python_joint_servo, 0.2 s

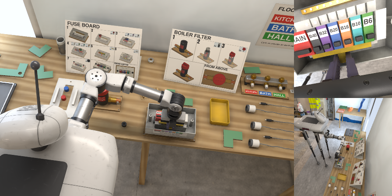R joints 1 96 98 99 85 81 81, 579 -396 924, 0 0 -100, 0 -100 0, 15. Torso joints 687. Base. Camera -156 -299 2237, 56 3 -83, 12 -99 5
arm.servo_j([0.012, 1.677, 1.713, 1.725, 1.485, 1.419, 1.421])
arm.gripper.move(0.015)
torso.move(0.687)
base.move(0.000, 0.000, 0.000)

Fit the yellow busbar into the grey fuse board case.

arm.servo_j([0.010, 1.677, 1.715, 1.730, 1.488, 1.416, 1.417])
arm.gripper.move(0.000)
